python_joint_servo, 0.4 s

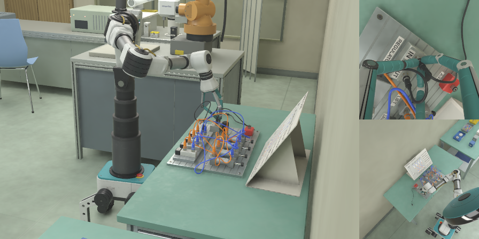R joints 73 64 -91 132 56 -71 73, 519 -209 68, 30 10 -95, 95 -1 30, 6, tips 0 -6 196, 10 4 199, -7 7 198. Torso joints 343. Base. Camera 683 -2142 787, -17 92 -36, 98 19 3
arm.servo_j([1.282, 1.113, -1.592, 2.307, 0.978, -1.247, 1.278])
arm.gripper.move(0.006)
arm.move_thumb(0.000, -0.006, 0.196)
arm.move_index(0.010, 0.004, 0.199)
arm.move_middle(-0.007, 0.007, 0.198)
torso.move(0.343)
base.move(0.000, 0.000, 0.000)

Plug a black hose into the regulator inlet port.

arm.servo_j([1.279, 1.112, -1.593, 2.303, 0.980, -1.245, 1.276])
arm.move_thumb(0.000, 0.000, 0.194)
arm.move_index(-0.008, -0.004, 0.191)
arm.move_middle(0.007, -0.004, 0.191)
